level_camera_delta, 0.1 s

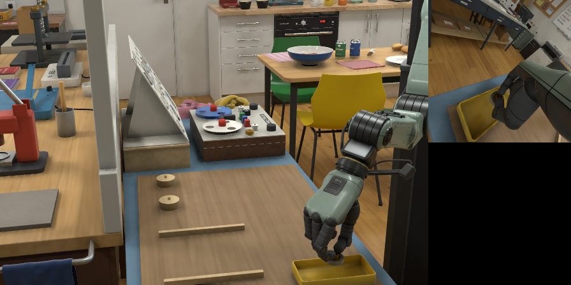R 219 594 975, -3 100 -2, -73 -4 -68, 1, tips 22 41 128, 24 70 130, 8 54 76, -14 52 68. Base. Camera 656, -1 34 94, 100 2 0

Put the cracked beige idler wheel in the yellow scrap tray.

R499502501499500500499t501508496i502493495m500499501r500499500 B500500500
